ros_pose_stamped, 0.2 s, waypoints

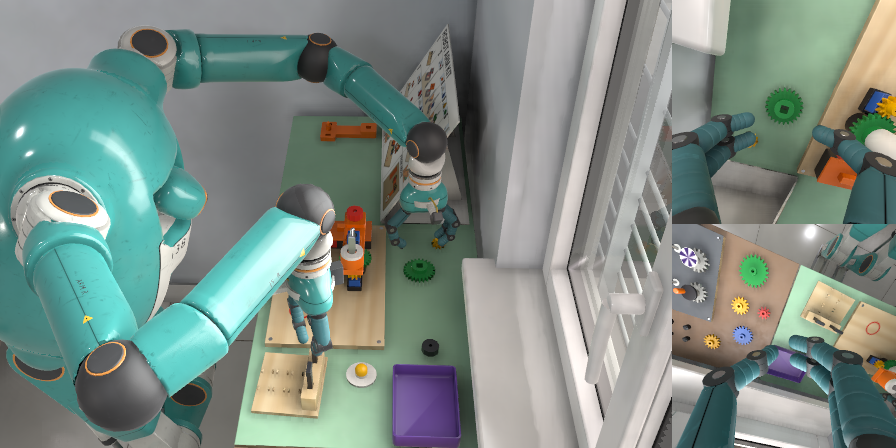R 397 -271 262, 0 0 -100, -40 92 0, 11, tips 0 -15 145, 12 13 146, -12 14 147. L 568 148 82, 0 0 -100, -97 -25 0, 60, tips 0 39 137, 12 -38 139, -12 -38 139. Base. Camera 494 -1020 1114, -6 76 -65, 100 6 -3
right_pose: {position: {x: 0.3974, y: -0.2711, z: 0.2624}, orientation: {x: -0.205, y: 0.979, z: 0.002, w: 0.000}}
right_gripper: {position: 0.0113}
right_thumb: {thumb_x: 0.0000, thumb_y: -0.0148, thumb_z: 0.1452}
right_index: {index_x: 0.0115, index_y: 0.0134, index_z: 0.1462}
right_middle: {middle_x: -0.0115, middle_y: 0.0138, middle_z: 0.1466}
left_pose: {position: {x: 0.5683, y: 0.1480, z: 0.0823}, orientation: {x: 0.789, y: -0.614, z: 0.000, w: 0.000}}
left_gripper: {position: 0.0597}
left_thumb: {thumb_x: 0.0000, thumb_y: 0.0388, thumb_z: 0.1373}
left_index: {index_x: 0.0115, index_y: -0.0382, index_z: 0.1388}
left_middle: {middle_x: -0.0115, middle_y: -0.0379, middle_z: 0.1387}
base: {forward: 0.0000, left: 0.0000, turn_left: 0.000}

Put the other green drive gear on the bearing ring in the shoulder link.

right_pose: {position: {x: 0.3977, y: -0.2710, z: 0.2623}, orientation: {x: -0.205, y: 0.979, z: 0.002, w: 0.000}}
right_gripper: {position: 0.0116}
right_thumb: {thumb_x: 0.0000, thumb_y: -0.0150, thumb_z: 0.1451}
right_index: {index_x: 0.0115, index_y: 0.0136, index_z: 0.1463}
right_middle: {middle_x: -0.0115, middle_y: 0.0135, middle_z: 0.1465}
left_pose: {position: {x: 0.5677, y: 0.1489, z: 0.0618}, orientation: {x: 0.792, y: -0.610, z: 0.000, w: 0.000}}
left_gripper: {position: 0.0544}
left_thumb: {thumb_x: 0.0000, thumb_y: 0.0358, thumb_z: 0.1338}
left_index: {index_x: 0.0115, index_y: -0.0322, index_z: 0.1338}
left_middle: {middle_x: -0.0115, middle_y: -0.0319, middle_z: 0.1337}
base: {forward: -0.0001, left: 0.0000, turn_left: 0.000}
